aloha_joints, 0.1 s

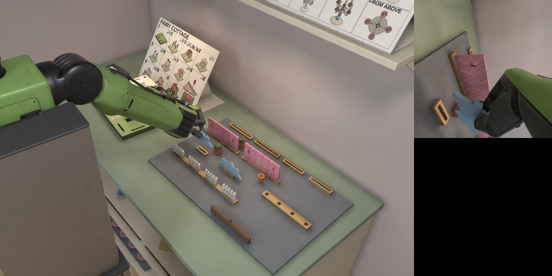R joints -11 50 83 -108 61, 200 -603 918, -74 -11 -66, 10 -99 5, 0, tips 15 38 124, 16 54 125, 6 45 63, -11 43 56. Torso joints 825. Base. Camera -747 48 1859, 62 -45 -64, -58 -82 1
[-0.186, 0.864, 1.445, -1.887, 1.066, 0.00, 0.015, 0.038, 0.124, 0.016, 0.054, 0.125, 0.006, 0.045, 0.063, -0.011, 0.043, 0.056, 0.825, 0.000, 0.000, 0.000]

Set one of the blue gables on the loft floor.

[-0.192, 0.873, 1.465, -1.860, 1.039, 0.00, 0.016, 0.051, 0.120, 0.019, 0.041, 0.120, 0.006, 0.045, 0.063, -0.011, 0.043, 0.055, 0.825, 0.000, 0.000, 0.000]
